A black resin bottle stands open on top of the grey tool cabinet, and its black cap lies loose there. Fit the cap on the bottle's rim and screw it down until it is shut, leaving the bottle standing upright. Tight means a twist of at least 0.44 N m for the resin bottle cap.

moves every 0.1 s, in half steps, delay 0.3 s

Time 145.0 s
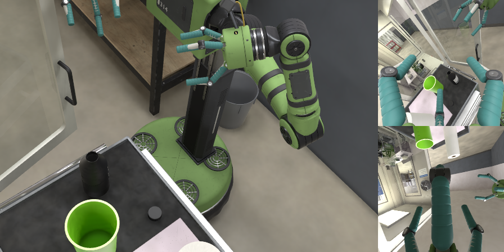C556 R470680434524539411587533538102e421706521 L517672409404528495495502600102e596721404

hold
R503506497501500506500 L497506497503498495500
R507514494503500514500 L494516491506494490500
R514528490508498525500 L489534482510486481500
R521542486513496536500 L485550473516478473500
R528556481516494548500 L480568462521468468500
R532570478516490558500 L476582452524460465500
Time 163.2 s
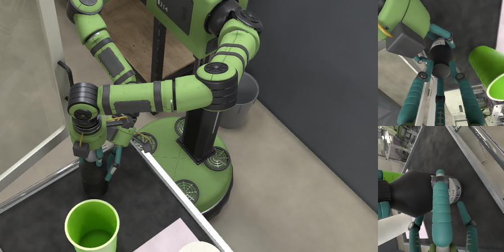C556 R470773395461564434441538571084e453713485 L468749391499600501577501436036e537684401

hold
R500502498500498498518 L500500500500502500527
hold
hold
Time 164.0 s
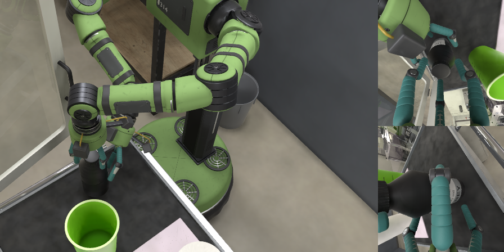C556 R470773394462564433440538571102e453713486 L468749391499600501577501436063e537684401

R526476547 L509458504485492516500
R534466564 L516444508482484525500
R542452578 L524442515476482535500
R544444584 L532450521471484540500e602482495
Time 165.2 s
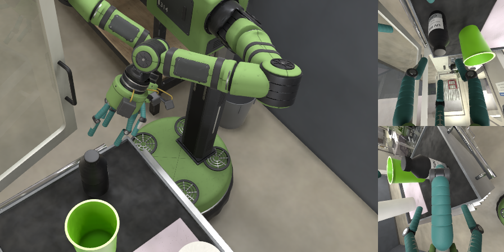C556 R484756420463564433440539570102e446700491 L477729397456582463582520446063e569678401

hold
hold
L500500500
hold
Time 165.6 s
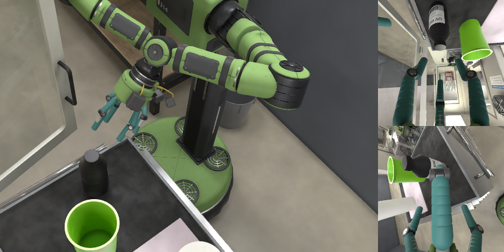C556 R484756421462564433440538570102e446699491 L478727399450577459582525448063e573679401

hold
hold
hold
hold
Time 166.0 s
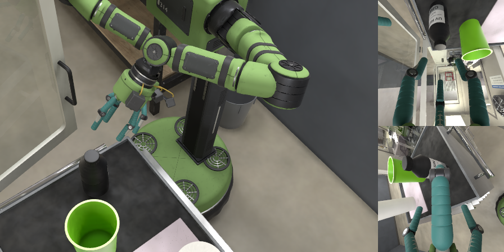C556 R484756421462564433440538571102e446699491 L478727399451577459582525448063e573679401

hold
hold
hold
hold
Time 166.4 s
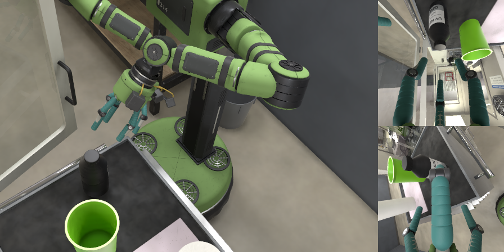C556 R484756421462564433440538571102e446699490 L478727399451577459582525448063e573679401

done
